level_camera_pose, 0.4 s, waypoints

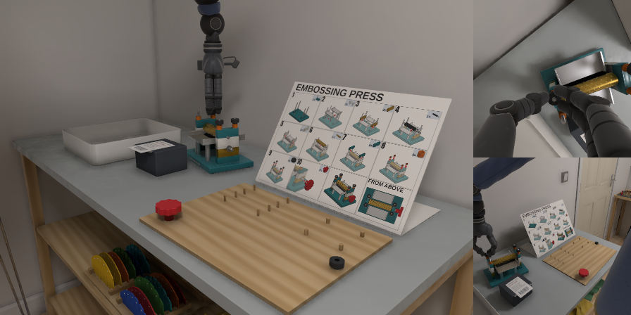R -75 229 1303, 0 100 0, 6 0 -100, 10, tips 0 -16 175, 15 12 176, -15 20 178. Base. Camera 389, 0 29 96, 100 0 0
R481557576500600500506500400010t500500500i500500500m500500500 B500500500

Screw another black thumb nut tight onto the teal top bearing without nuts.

R481557576500600500435500424000t500527486i500483492m500474490
